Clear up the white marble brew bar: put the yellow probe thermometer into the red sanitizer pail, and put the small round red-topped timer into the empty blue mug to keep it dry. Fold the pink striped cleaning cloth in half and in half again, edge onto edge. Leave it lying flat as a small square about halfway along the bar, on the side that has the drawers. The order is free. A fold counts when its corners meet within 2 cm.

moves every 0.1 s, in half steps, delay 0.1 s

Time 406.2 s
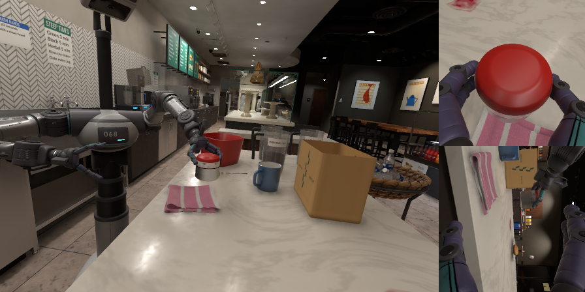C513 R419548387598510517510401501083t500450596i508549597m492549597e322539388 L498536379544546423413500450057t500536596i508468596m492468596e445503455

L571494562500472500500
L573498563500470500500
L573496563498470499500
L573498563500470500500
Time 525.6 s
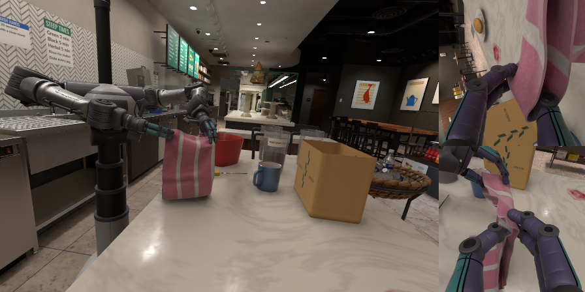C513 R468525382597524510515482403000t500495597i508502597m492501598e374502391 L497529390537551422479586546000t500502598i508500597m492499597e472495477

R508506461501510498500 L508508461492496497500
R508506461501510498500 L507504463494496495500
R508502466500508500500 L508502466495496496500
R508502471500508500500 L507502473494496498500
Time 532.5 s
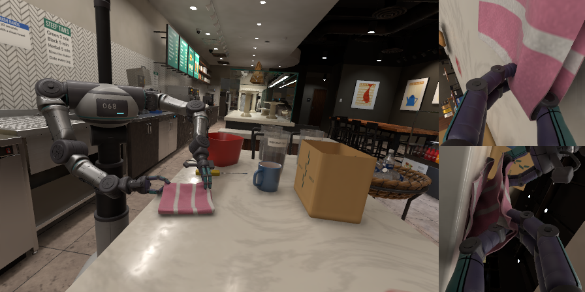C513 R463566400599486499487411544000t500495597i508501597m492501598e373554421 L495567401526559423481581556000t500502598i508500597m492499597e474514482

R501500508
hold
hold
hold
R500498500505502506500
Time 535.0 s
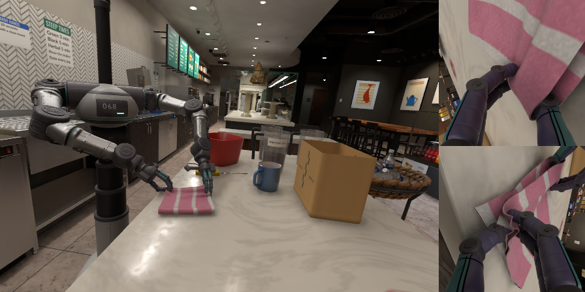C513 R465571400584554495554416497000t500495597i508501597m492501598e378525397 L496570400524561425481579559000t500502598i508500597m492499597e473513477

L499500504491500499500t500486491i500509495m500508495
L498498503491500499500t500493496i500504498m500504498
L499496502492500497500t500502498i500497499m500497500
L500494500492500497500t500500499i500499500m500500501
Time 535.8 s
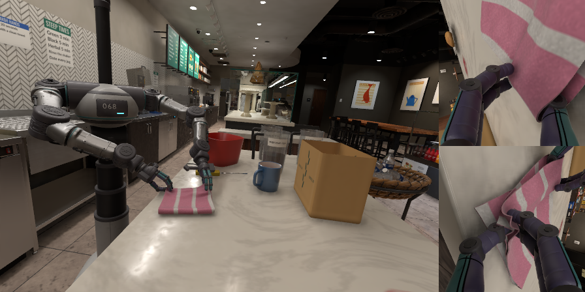C513 R465571400584554495554416497000t500495597i508501597m492501598e378525397 L496568400527550418485586548000t500506595i508495596m492495596e473522484

L499496504494500498500t500505500i500495500m500495500
L496496509496500499500t500503501
L494498515t500505501i500495500m500495500
L492498521t500503501i500497500m500497500
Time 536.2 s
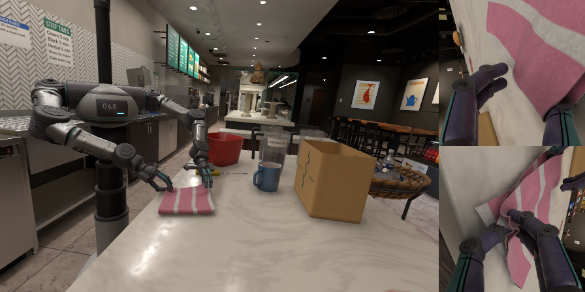C513 R465571400584554495554416497000t500495597i508501597m492501598e378525397 L495568402527547416486588545009t500510596i508490597m492491596e474525488

L491498526t500505500i500495500m500495500
L491498526t500502500i500498500m500498500
L491496526t500505500i500496500m500495500
L490496527t500505500i500495500m500495500
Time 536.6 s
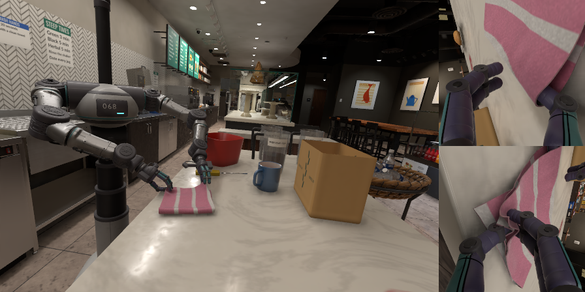C513 R465571400584554495554416497000t500495597i508501597m492501598e378525397 L494567407527547416486588545016t500514596i508487597m492487596e474525492

L489488529503500500500
L486480532506498502500e506484532
L486472537509494504500
L485468541514494505500
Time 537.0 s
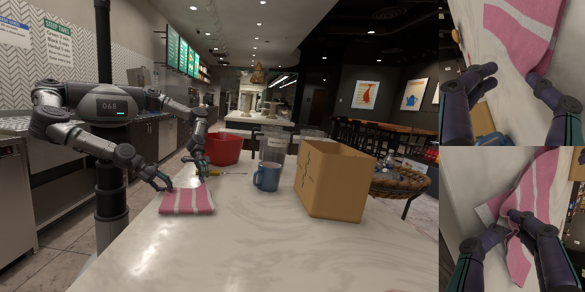C513 R465571400584554495554416497000t500495597i508501597m492501598e378525397 L491563414528551419483586548025t500519596i508482597m492482597e476521501

L484470538512496504500
L486476529510496503500
L493486517
hold
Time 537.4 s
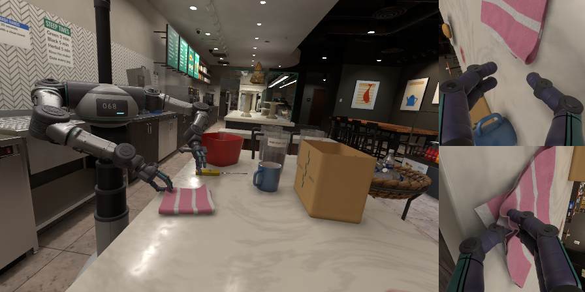C513 R465571400584554495554416497000t500495597i508501597m492501598e378525397 L488559420529557423480582554025t500519596i508482597m492482597e477516505

hold
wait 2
L504510495500502500500t500499500
L507520490500506500500i500501500m500501500
L511530488498508499500t500496499i500503499m500503499
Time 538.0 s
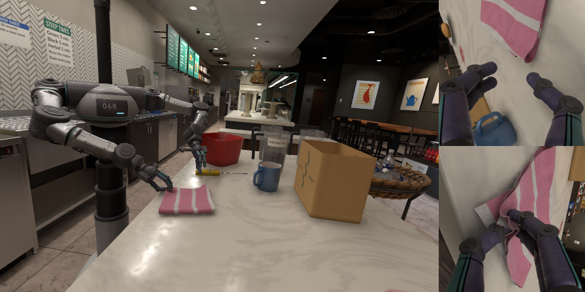C513 R465571400584554495554416497000t500495597i508501597m492501598e378525397 L488559420529557423480582554025t500519596i508482597m492482597e477516505

L514534488496508499500t500499500i500501500m500501500
L512530484496508499500t500497500i500502500m500502500
L510522480496506499500t500493498i500505499m500505499
L507514478496504499500t500501500i500500501m500500501
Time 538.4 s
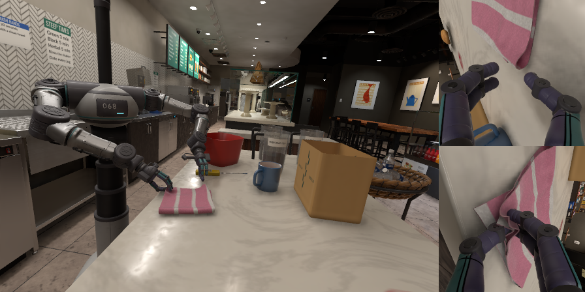C513 R465571400584554495554416497000t500495597i508501597m492501598e378525397 L491566417524555420484583553021t500516596i508484596m492484596e476520500

L504506478496502499500
L503502480497502498500i500498501
L504500481t500502501i500499500m500499500
L503498482500500500500
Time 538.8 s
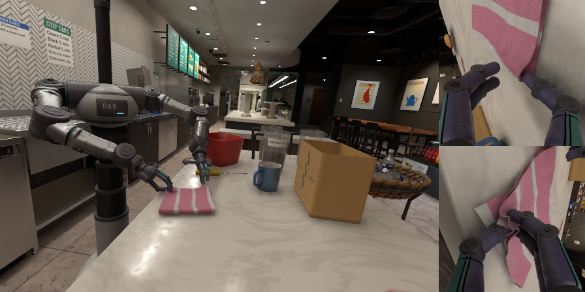C513 R465571400584554495554416497000t500495597i508501597m492501598e378525397 L492568412523553418486585551021t500517596i508484597m492484597e476521496

L503498482
L505498484
L505498484
L503500485
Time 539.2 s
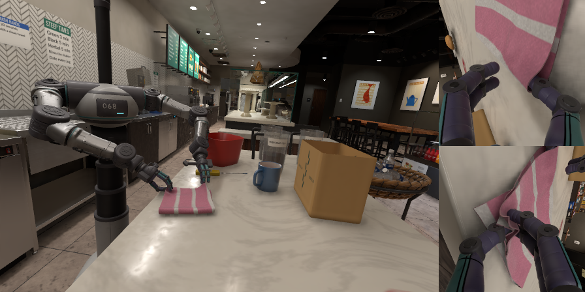C513 R465571400584554495554416497000t500495597i508501597m492501598e378525397 L493568408523553418486585551022t500517596i508484597m492484597e475521492

L501500488
L499500494
hold
hold
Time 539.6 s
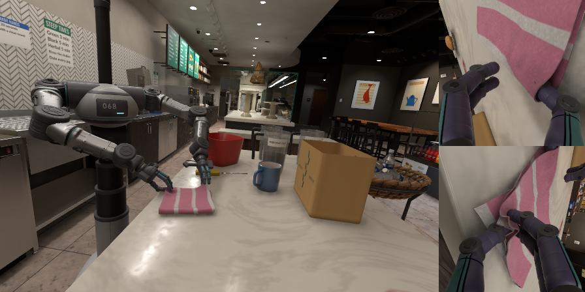C513 R465571400584554495554416497000t500495597i508501597m492501598e378525397 L494568406523553418486585551022t500517596i508484597m492484597e475520490

Lt500499500
L500502503502500501500t500495498i500504499m500504499
L500504503503500500500t500498500i500502500m500501500
L499504502503500500500t500496500i500505500m500504500
L498504503504500501500t500497501m500504501
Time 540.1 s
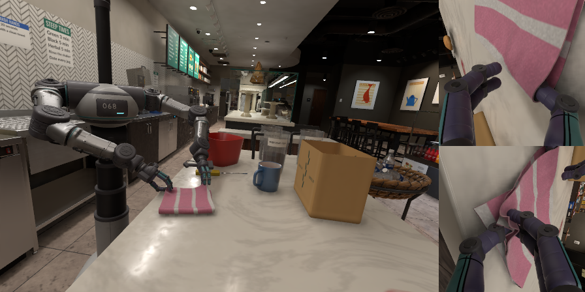C513 R465571400584554495554416497000t500495597i508501597m492501598e378525397 L494569407523554419486584552017t500514596i508486597m492486597e475520490

L499504504t500496500i500505500
L499504504502500501500t500495500i500505500m500505500
L499504504503500502500t500497499i500502499m500503499
L499502502t500492497i500506498m500507497
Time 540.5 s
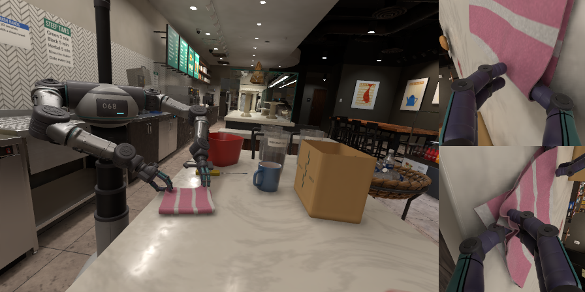C513 R465571400584554495554416497000t500495597i508501597m492501598e378525397 L494570408522556421485583554007t500509596i508491597m492491597e475519490

L499502502503500500500t500498500i500502500m500503500
Lt500497501i500503501m500504501
R500498500501500498500 L498498499t500499502i500502501
R501486496504502495500 L500488493498498499500t500497500i500504500m500505500
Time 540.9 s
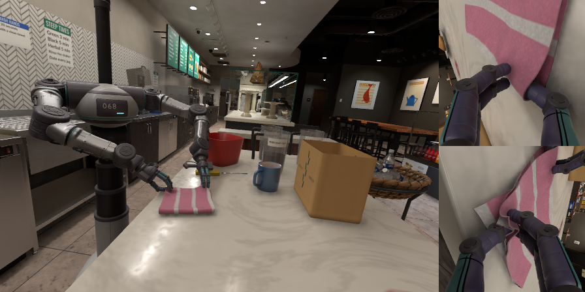C513 R465571400584554495554416497000t500495597i508501597m492501598e378525397 L493570408522557421485582555000t500506596i508494597m492495597e475519489

R500474490506504492500e486504492 L502476487498496499500t500495500i500505500m500506500
R501462486508506489500 L501466481496494499500t500495500i500505500m500506500
R501456481511508485500 L503458475496494499500t500495500i500505500m500506499e500492490
R502452477512508484500 L504456471494494498500t500495499m500505498e498490489
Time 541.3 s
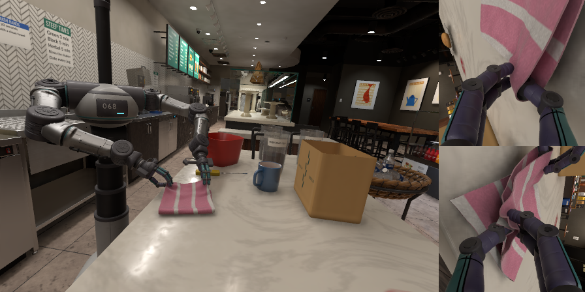C513 R465563397588548495547412489000t500495597i508501597m492501598e375525395 L494563404526555421483583553000t500505598i508496598m492497599e476517488

R502454477512508484500 L505456469494494498500t500489495i500509496m500511495
R504456474518512486500 L506458465492492497500t500483490i500514493m500516492
R505458469525518489500 L506462462491492496500t500480487i500516491m500518490
R506460465527520490500 L505464459490494497500
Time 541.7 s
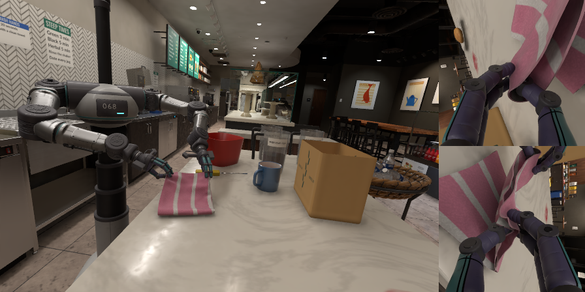C513 R466554391591540492536411473000t500495597i508501597m492501598e373524393 L496555396531550419483587547000t500503597i508498598m492499598e475515483

R506464465528518488500 L506468458490494497500
R506468465530518490500 L507472456489494495500
R506474465529518491500 L507476456489494495500
R508478466523516492500 L506482455491494496500
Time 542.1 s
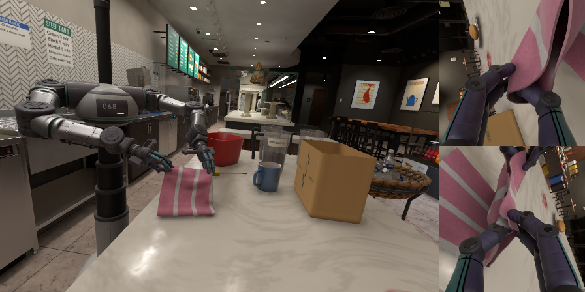C513 R468547384593536488525417450000t500495597i508501597m492501598e373522393 L497549387536543417483590540000t500502597i508498598m492499598e472515475

R506482465520514493500 L507486453491494496500
R507486463519512494500 L507490453491494496500
R507488463519512494500 L507494453491494496500
R506490465518510493500 L507498456491494496500
